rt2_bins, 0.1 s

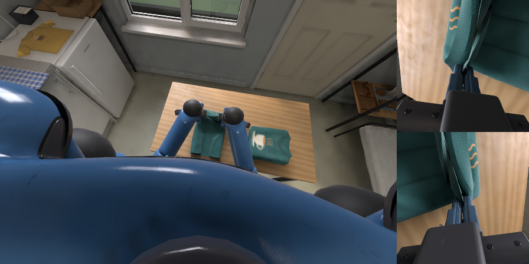R 457 -57 918, 40 5 -92, 92 0 40, 7. L 457 86 917, 40 -5 -92, -92 -4 -39, 7. Base. Camera 85 12 1620, 36 8 -93, 21 -98 0

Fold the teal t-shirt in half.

0 127 128 128 128 128 128 233 127 128 128 128 128 128 234 128 128 128
